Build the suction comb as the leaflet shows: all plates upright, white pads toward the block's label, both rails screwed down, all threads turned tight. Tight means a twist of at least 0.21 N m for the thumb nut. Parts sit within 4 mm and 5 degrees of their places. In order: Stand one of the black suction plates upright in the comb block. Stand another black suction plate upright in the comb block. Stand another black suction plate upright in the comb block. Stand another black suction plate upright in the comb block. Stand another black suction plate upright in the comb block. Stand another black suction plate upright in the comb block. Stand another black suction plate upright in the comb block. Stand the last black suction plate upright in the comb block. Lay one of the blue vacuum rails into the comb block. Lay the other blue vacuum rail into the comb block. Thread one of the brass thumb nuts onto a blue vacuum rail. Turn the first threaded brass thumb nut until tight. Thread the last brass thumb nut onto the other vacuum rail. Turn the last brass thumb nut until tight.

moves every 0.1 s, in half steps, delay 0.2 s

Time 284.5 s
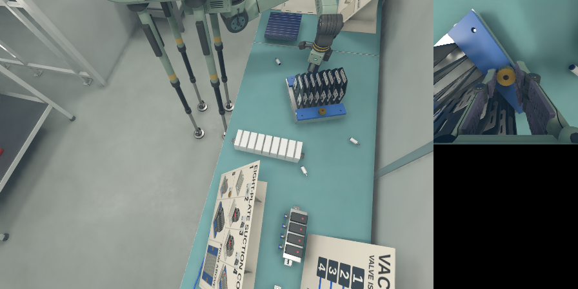C567 R579719424499600500560501580028e582673513

R507498502499568498500
R506498500499524498500
R506498500499504498500
hold
R506498500499500498514
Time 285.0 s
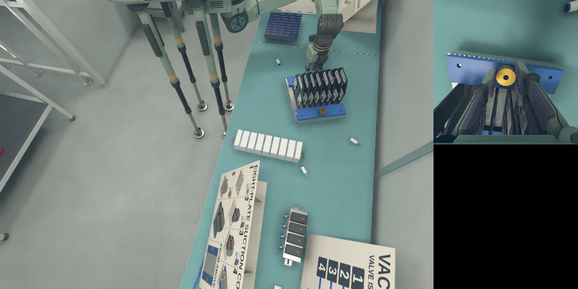C567 R579719424499600500598501520028e584679512

R507498502499500498509
hold
R500500500
R500498500500498500500
R499488503500484500500
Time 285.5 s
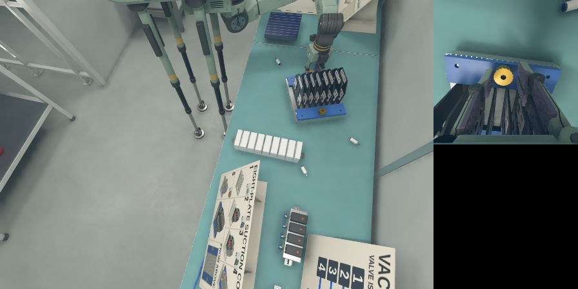C567 R580719424499600500598501520038e584679512

R500480506500464500500e489452512
R499484504500432500500e482430515
R501492502500402500500
R500500500500390500500
R502500499500386500500e492478503
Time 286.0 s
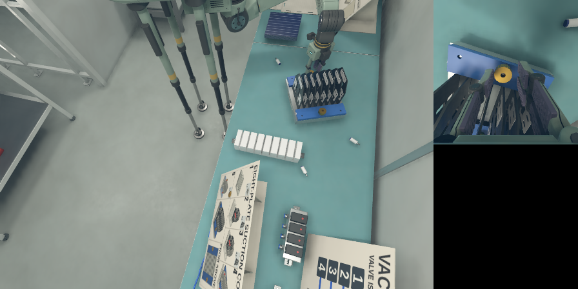C567 R580716425500600500589500546038e582670514

R500500500501386502500
R500500500501386502500
R500500500500386500500
R500500500500386500500e491478503
R500500500500386500500e503506501
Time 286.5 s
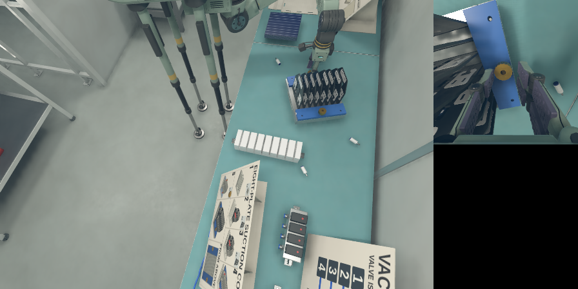C567 R580716425499600500507500600038e579662515

R500500500500388500500e503506501
R500500500500388500500e504510501
R500498500500386500500e500498500
R500500500500388500500e500500500
R500500500500390500500e500500500
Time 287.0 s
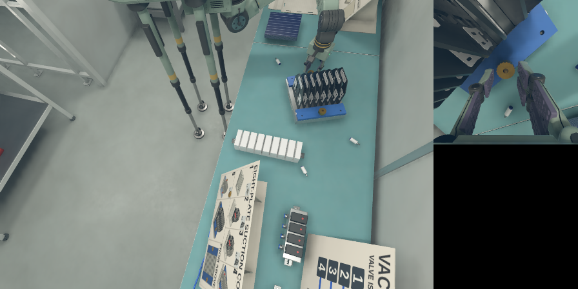C567 R580716425500600500417500556038e578661515

R499504496500416500500
R500506494500444500500
R501512496500462500500e505512496
R499514498500468500496e512530498
R499512498500482500500
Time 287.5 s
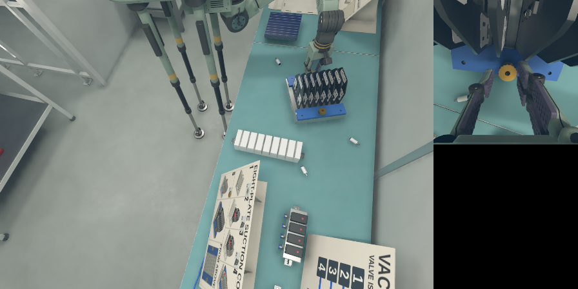C567 R580717424500600500403500476038e578659514

R500506500500494500500
hold
hold
R500500500500500500466
hold
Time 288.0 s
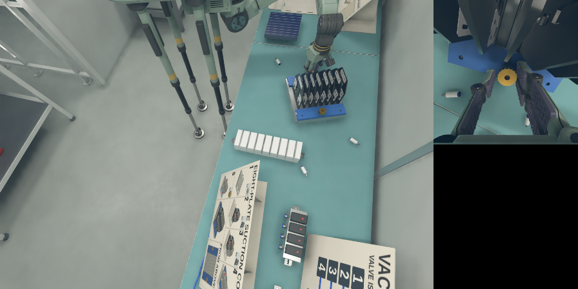C567 R580719424500600500408500461034e579663514

hold
hold
hold
hold
R503500501500508500500
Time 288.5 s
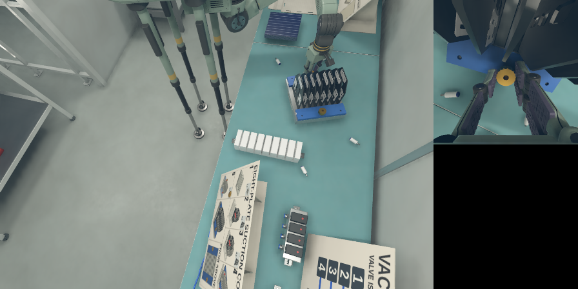C567 R580719423499600500408499461029e579663514

R503500501500544500500
R503502501499582498500
R504502501499600498500
R504502501499606498500
R504502501499604498500
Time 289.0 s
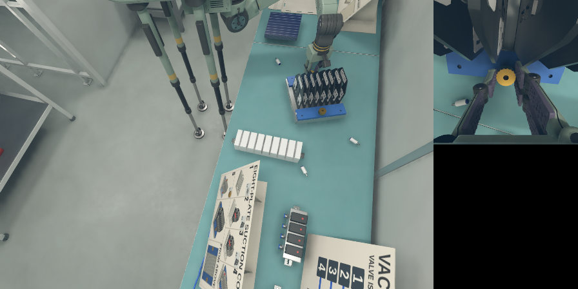C567 R580719423499600500402499481028e580666514

R505502502499606498500
R505500502499604498500e502514499
R505500502499606498500e499500503
R505500502499604498500
R505500502499604498500
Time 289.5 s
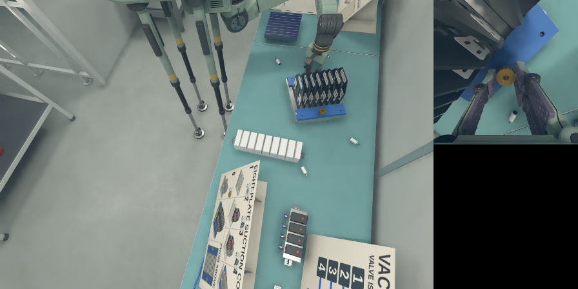C567 R579719423499600499428500570028e582673513

R504500501499588498500e499492503
R506500500499568498500e496480506
R504500501499558496500
R504500501499560498500
R504500501499560498500
